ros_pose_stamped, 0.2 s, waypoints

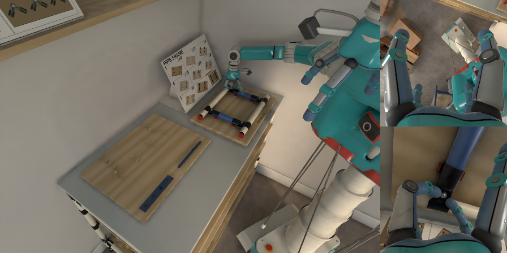R 44 -747 850, -3 6 -100, 99 10 -3, 15, tips 0 -14 111, 94 0 110, 0 14 112, -90 0 114. L 417 -18 1390, 0 0 -100, 0 -100 0, 126, tips 0 73 123, 73 0 123, 0 -73 123, -73 0 123. Base. Camera 770 129 1616, -33 -64 -70, -89 45 0
right_pose: {position: {x: 0.0437, y: -0.7470, z: 0.8504}, orientation: {x: -0.671, y: -0.740, z: -0.012, w: 0.032}}
right_gripper: {position: 0.0154}
right_thumb: {thumb_x: 0.0000, thumb_y: -0.0144, thumb_z: 0.1114}
right_index: {index_x: 0.0942, index_y: 0.0000, index_z: 0.1105}
right_middle: {middle_x: 0.0000, middle_y: 0.0144, middle_z: 0.1117}
right_ring: {ring_x: -0.0896, ring_y: 0.0000, ring_z: 0.1141}
left_pose: {position: {x: 0.4171, y: -0.0177, z: 1.3905}, orientation: {x: -1.000, y: 0.000, z: 0.002, w: 0.001}}
left_gripper: {position: 0.1261}
left_thumb: {thumb_x: 0.0000, thumb_y: 0.0727, thumb_z: 0.1231}
left_index: {index_x: 0.0728, index_y: 0.0000, index_z: 0.1231}
left_middle: {middle_x: 0.0000, middle_y: -0.0728, middle_z: 0.1231}
left_ring: {ring_x: -0.0728, ring_y: 0.0000, ring_z: 0.1231}
base: {forward: 0.0000, left: 0.0000, turn_left: 0.000}

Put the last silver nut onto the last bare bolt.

right_pose: {position: {x: 0.0441, y: -0.7473, z: 0.8628}, orientation: {x: -0.672, y: -0.740, z: -0.009, w: 0.027}}
right_gripper: {position: 0.0168}
right_thumb: {thumb_x: 0.0000, thumb_y: -0.0157, thumb_z: 0.1108}
right_index: {index_x: 0.0958, index_y: 0.0000, index_z: 0.1091}
right_middle: {middle_x: 0.0000, middle_y: 0.0149, middle_z: 0.1109}
right_ring: {ring_x: -0.0942, ring_y: 0.0000, ring_z: 0.1100}
left_pose: {position: {x: 0.4169, y: -0.0176, z: 1.3905}, orientation: {x: -1.000, y: 0.000, z: 0.002, w: 0.001}}
base: {forward: 0.0000, left: -0.0001, turn_left: 0.000}
